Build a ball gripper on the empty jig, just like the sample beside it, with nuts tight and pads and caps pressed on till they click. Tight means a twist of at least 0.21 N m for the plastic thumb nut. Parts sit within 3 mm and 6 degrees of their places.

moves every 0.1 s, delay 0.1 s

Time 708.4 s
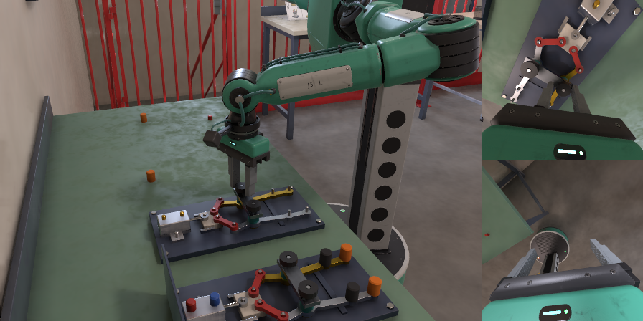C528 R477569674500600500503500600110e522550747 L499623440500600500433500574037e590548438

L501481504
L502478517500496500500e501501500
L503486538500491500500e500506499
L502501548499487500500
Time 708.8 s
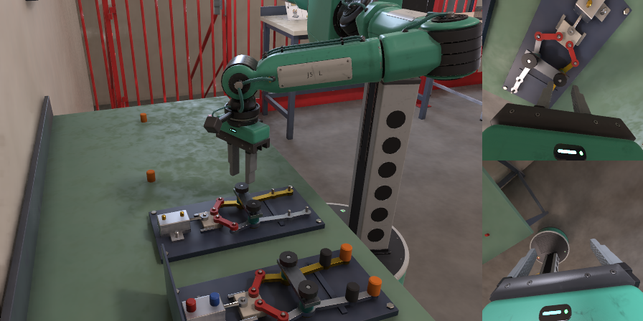C528 R477569674501600500503500600110e522550747 L499617446500600500430500571037e591547438

L501517543500484500500
L501526528500486500500
L501527513500492500500
L501519505501497500500
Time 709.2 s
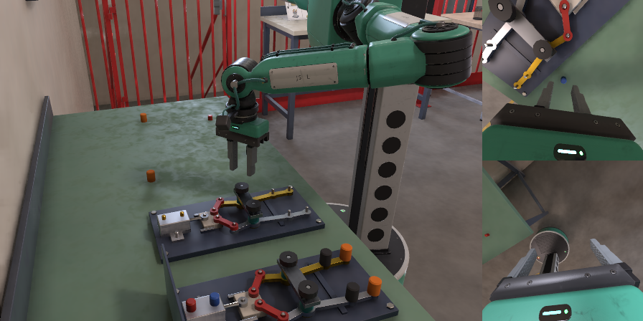C528 R477569674501600500503500600110e522550747 L499625461500600499417500556037e588551437

L501508501
hold
L501499500
hold
L501502501
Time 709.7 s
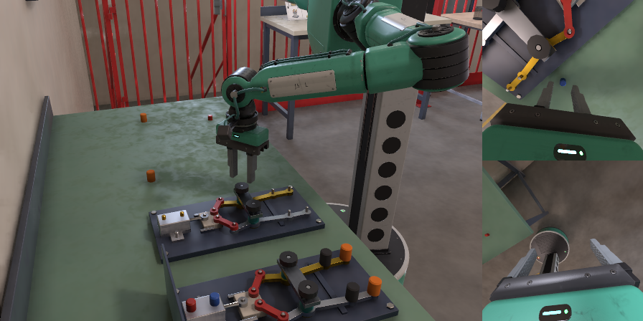C528 R477569674501600500503500600110e522550747 L499628461500600500416500554037e587552437

L500507501
L500511501
L501513501
L501512501
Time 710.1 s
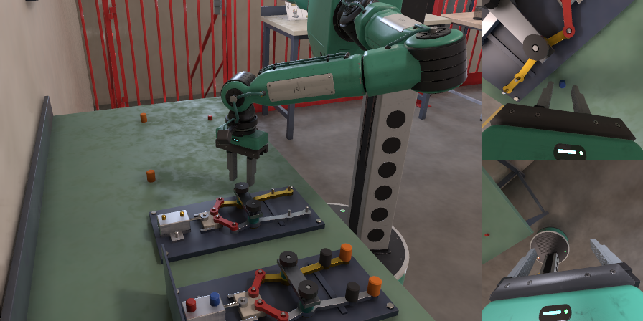C528 R477569674501600500503500600110e522550747 L499632462500600500416500554037e586553437

L501508501
L500503500499500500463
hold
hold
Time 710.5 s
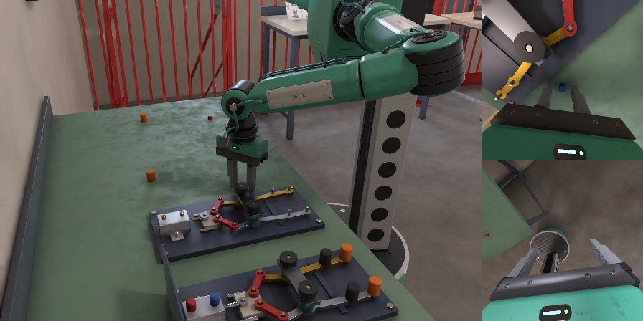C528 R477569674501600500503500600110e522550747 L499636462500600500416500555032e585555437

hold
hold
hold
L501493500
L501482500
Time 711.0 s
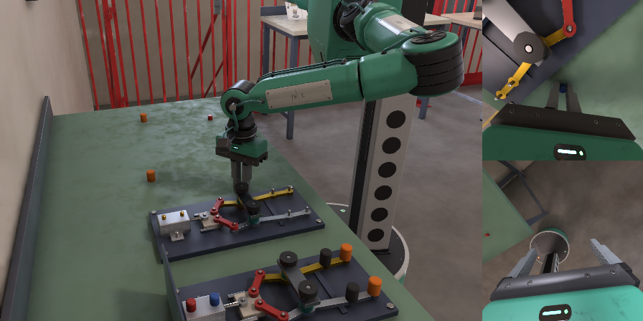C528 R477569674501600500503500600110e522550747 L499635462500600499416500555014e585555437

L497471495
L491461487
L483462475
L474470463
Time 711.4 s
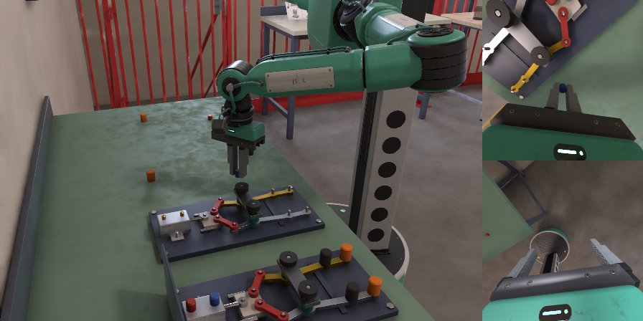C528 R477569674500600500503500600110e522550747 L496622457500600499416500555014e586553437

L467482456
L465491453
L465496453
L467499454
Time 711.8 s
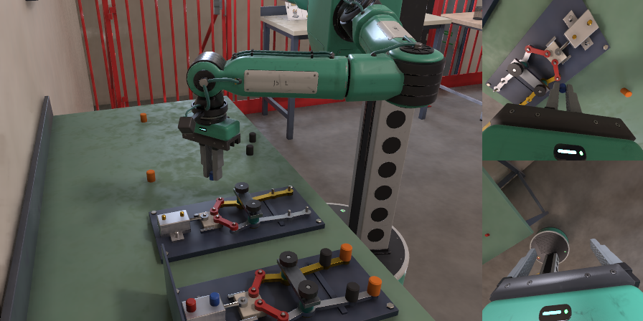C528 R477569674501600500503500600110e522550747 L482615438500600500416500555014e577560437

L472503461
L477507469
L485510480e480509506
L494513493e491505503
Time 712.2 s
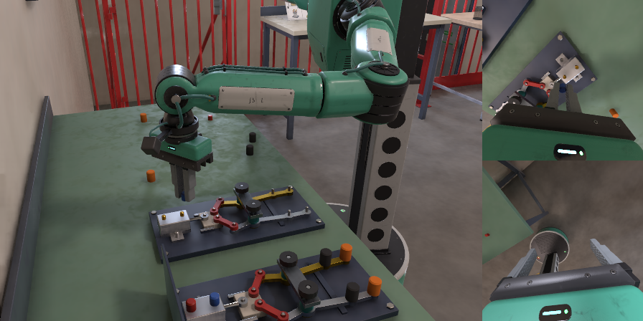C528 R477569674501600500503500600110e522550747 L471617422500600501416500554014e563569440

L499511499e497502501
L501506501
hold
hold
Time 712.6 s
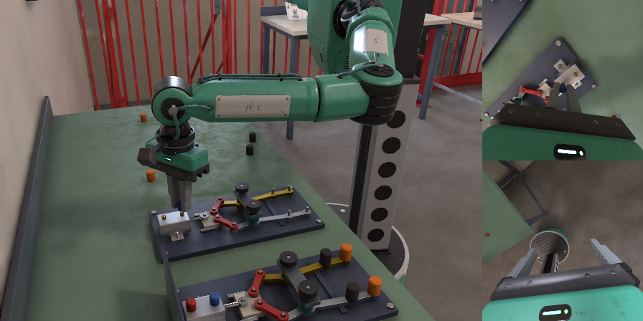C528 R477569674500600500503500600110e522550747 L470621421500600499416500555014e561569440

hold
L501500501
L501501501501499500500
L501502501
L500502501
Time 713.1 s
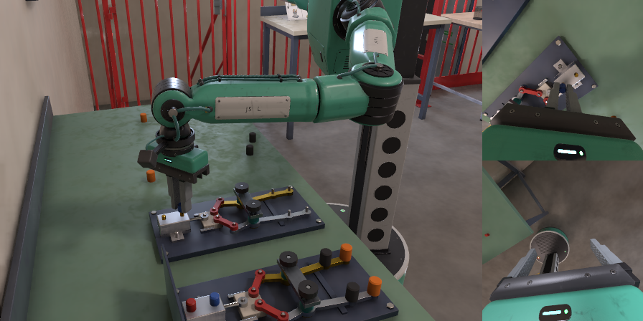C528 R477569674501600500503500600110e522550747 L470622421500600500416500554014e561570440

L500502502
L501501502
L501500501
L501500500
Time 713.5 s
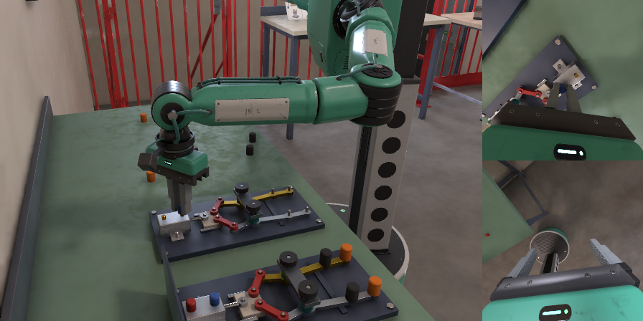C528 R477569674501600500503500600110e522550747 L470623421500600500416500554014e561570441

L501501500
L502501501
L502504501
L501506500
L501506500
